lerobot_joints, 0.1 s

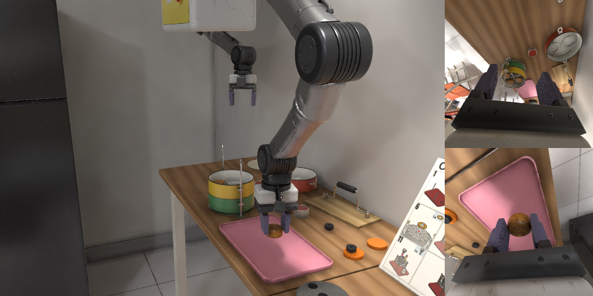R joints -6 63 -81 109 2 -46 9, 43 -344 103, 0 0 -100, -97 24 0, 39. L joints 57 66 -109 136 48 -63 -45, 233 252 303, -8 -12 -99, 82 -57 0, 70. Torso joints 622. Base. Camera -415 -1140 562, 36 89 -27, 93 -38 -1
{"right_j1.pos": -6.2, "right_j2.pos": 63.4, "right_j3.pos": -81.4, "right_j4.pos": 109.5, "right_j5.pos": 2.2, "right_j6.pos": -46.0, "right_j7.pos": 8.7, "right_grip.pos": 42, "left_j1.pos": 56.8, "left_j2.pos": 65.5, "left_j3.pos": -109.1, "left_j4.pos": 136.1, "left_j5.pos": 47.9, "left_j6.pos": -63.4, "left_j7.pos": -44.6, "left_grip.pos": 74, "t1.pos": 621.5, "forward.pos": 0.0, "left.pos": 0.0, "turn_left.pos": 0.0}

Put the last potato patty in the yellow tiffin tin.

{"right_j1.pos": -6.4, "right_j2.pos": 64.1, "right_j3.pos": -81.4, "right_j4.pos": 110.8, "right_j5.pos": 2.1, "right_j6.pos": -46.6, "right_j7.pos": 8.8, "right_grip.pos": 39, "left_j1.pos": 56.7, "left_j2.pos": 65.5, "left_j3.pos": -109.2, "left_j4.pos": 136.1, "left_j5.pos": 47.9, "left_j6.pos": -63.4, "left_j7.pos": -44.6, "left_grip.pos": 74, "t1.pos": 621.7, "forward.pos": 0.0, "left.pos": 0.0, "turn_left.pos": 0.0}
